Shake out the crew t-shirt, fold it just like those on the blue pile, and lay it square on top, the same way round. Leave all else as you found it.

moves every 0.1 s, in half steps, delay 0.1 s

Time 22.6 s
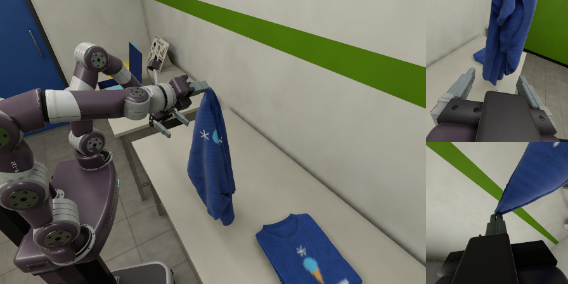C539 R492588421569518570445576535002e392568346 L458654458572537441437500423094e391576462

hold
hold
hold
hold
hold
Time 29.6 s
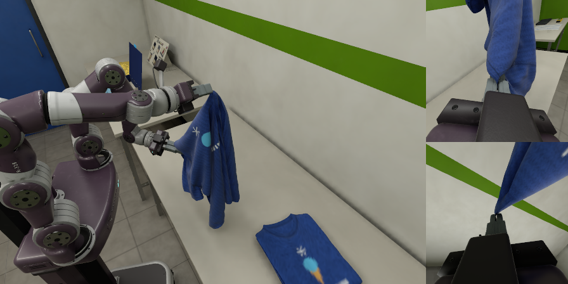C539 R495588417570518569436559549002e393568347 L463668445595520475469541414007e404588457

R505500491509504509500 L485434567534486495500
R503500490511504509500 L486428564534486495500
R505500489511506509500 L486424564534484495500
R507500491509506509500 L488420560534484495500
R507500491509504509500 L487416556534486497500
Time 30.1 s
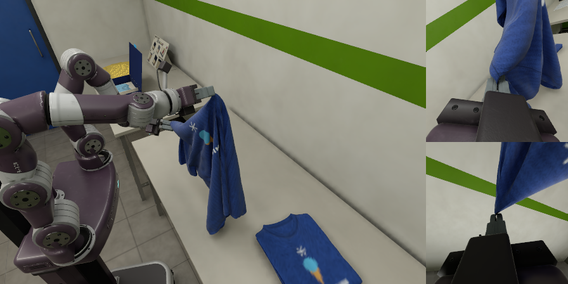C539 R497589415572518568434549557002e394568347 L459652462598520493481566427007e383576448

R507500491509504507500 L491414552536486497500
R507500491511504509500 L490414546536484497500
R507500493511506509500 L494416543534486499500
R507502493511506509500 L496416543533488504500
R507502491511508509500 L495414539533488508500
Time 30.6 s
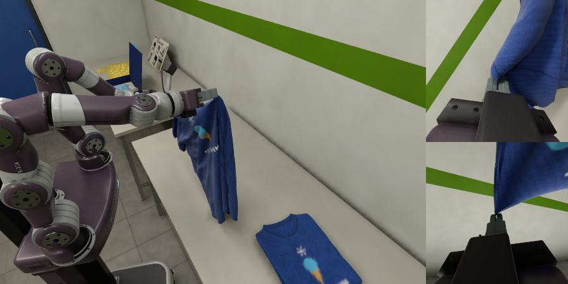C539 R499590414573517567433539563002e395568347 L456632474598518510490584447007e367571433

R509502491512508511500 L493410535533486508500
R509500491511506509500 L494408531533486506500
R507500491511506509500 L498410529533488506500
R507502491511506509500 L500408528533488508500
R505502491511506509500 L498408527531488506500
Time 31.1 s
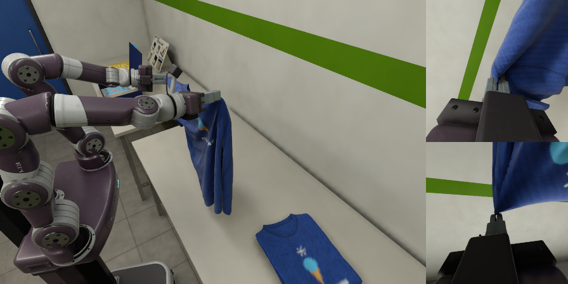C539 R501591412575517564434526571002e396568347 L456607485594519527488596475007e357571422

R503500494509506507500 L497424521525490505500
R501498496505504505500 L498446512517492504500
R502498498 L499472504510496501500
L498488500
hold
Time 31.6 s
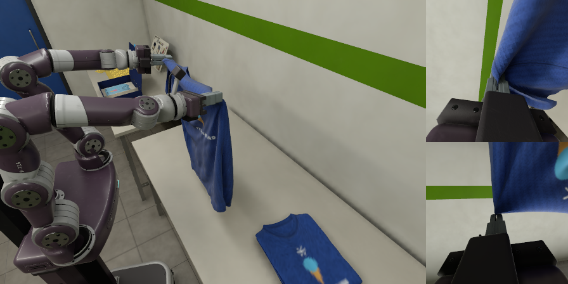C539 R502591410577518562436518575002e396568348 L456591489591518537484598492007e353572420

hold
hold
hold
hold
hold
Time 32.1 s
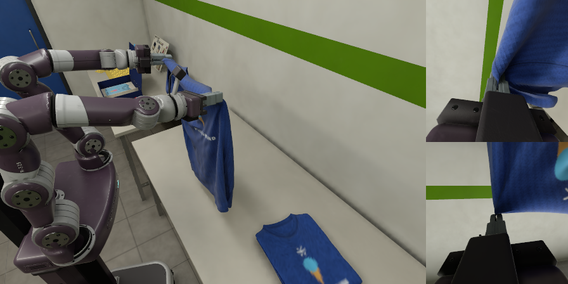C539 R503591410577518562436518575002e396568348 L455591489591517538485599493007e353572420

hold
hold
hold
hold
hold
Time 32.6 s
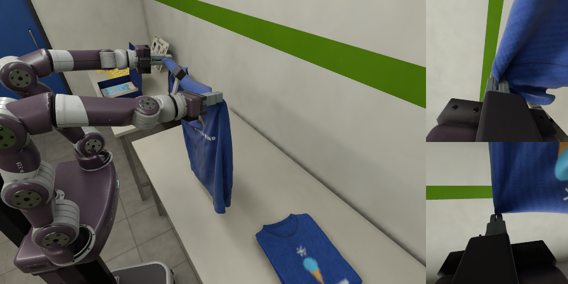C539 R503591410577518562436518575002e396568348 L455591489591517538485599493007e353572420

hold
hold
hold
hold
hold
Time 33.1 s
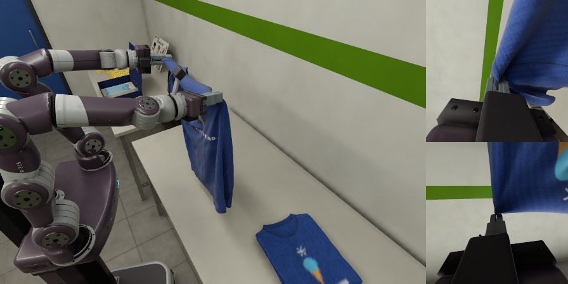C539 R503591410577518562436518575002e396568348 L455591489591517538485599493007e353572420

hold
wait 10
R531466518 L531468518
R563434536 L563436536
R581420546 L583422545
R581420546 L581422546
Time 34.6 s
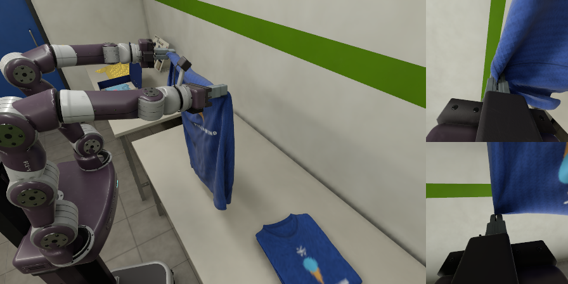C539 R508585414576518562435518574002e402569350 L461585493591517537484598493007e358570425

R554440527 L552442529
R517470508
R467512482504500497500 L469512478
R430552463 L432546457
R416576449 L414570449
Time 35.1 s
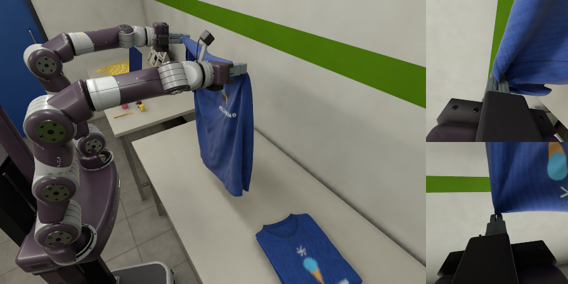C539 R519576420576518562436517574002e411572355 L472576499591517538485599493007e365568432

R418584448 L417578451
R445564465 L447560465
R480532487 L482528486
R522490515 L524488513
R557452537 L559450536
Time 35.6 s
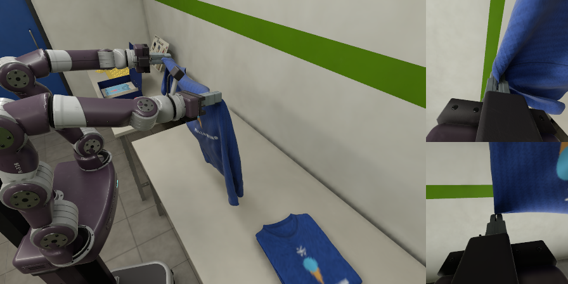C539 R502591410577517562436517575002e396568348 L455590489591516538485599494007e353572420

R575428548 L577426548
R579418548 L580420552
R559432534 L559434536
R526462513502502498500 L526460515
R483500490 L482500488
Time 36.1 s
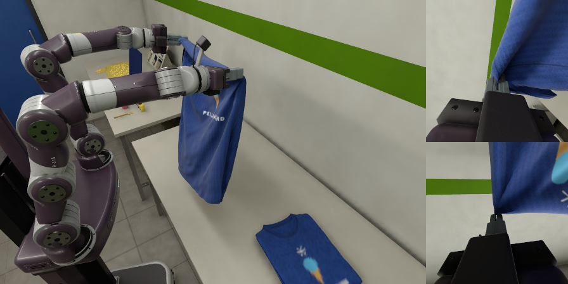C539 R518578420576519562435517574002e412572355 L471576499591518537483598493007e367568433

R441538464 L441542464
R418566446 L417570451500500500500
R413576441 L414582449
R440562458 L441566464
R476534483 L478536485
